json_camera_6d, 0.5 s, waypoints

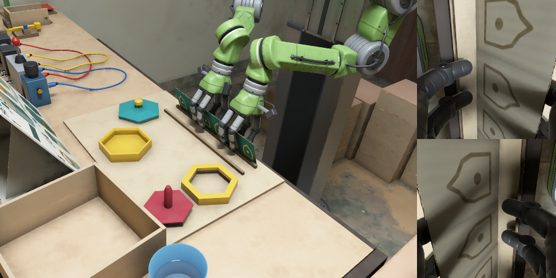R -10 -58 1102, -29 87 40, 73 -6 68, 30, tips 18 -22 147, 18 23 147, -18 24 147, -18 -24 147. L 72 6 1024, -30 87 40, -73 6 -68, 29, tips 18 23 146, 18 -22 147, -18 -23 147, -18 23 146. Base. Camera 634, 7 -81 -58
{"right": {"position": [-0.010, -0.058, 1.102], "rotation": [-0.616, -0.491, 0.616, 0.731, -0.064, 0.680], "gripper": 0.030, "thumb": [0.018, -0.022, 0.147], "index": [0.018, 0.023, 0.147], "middle": [-0.018, 0.024, 0.147], "ring": [-0.018, -0.024, 0.147]}, "left": {"position": [0.072, 0.006, 1.024], "rotation": [0.617, 0.492, -0.615, -0.730, 0.064, -0.681], "gripper": 0.029, "thumb": [0.018, 0.023, 0.146], "index": [0.018, -0.022, 0.147], "middle": [-0.018, -0.023, 0.147], "ring": [-0.018, 0.023, 0.146]}, "base": [0.000, 0.000, 0.000]}

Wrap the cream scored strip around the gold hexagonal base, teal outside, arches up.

{"right": {"position": [-0.010, -0.058, 1.102], "rotation": [-0.616, -0.491, 0.616, 0.730, -0.064, 0.680], "gripper": 0.029, "thumb": [0.018, -0.023, 0.146], "index": [0.018, 0.022, 0.147], "middle": [-0.018, 0.023, 0.147], "ring": [-0.018, -0.023, 0.147]}, "left": {"position": [0.065, -0.018, 0.995], "rotation": [0.616, 0.490, -0.617, -0.786, 0.337, -0.517], "gripper": 0.039, "thumb": [0.018, 0.028, 0.146], "index": [0.018, -0.027, 0.147], "middle": [-0.018, -0.028, 0.147], "ring": [-0.018, 0.027, 0.146]}, "base": [0.000, 0.000, 0.000]}
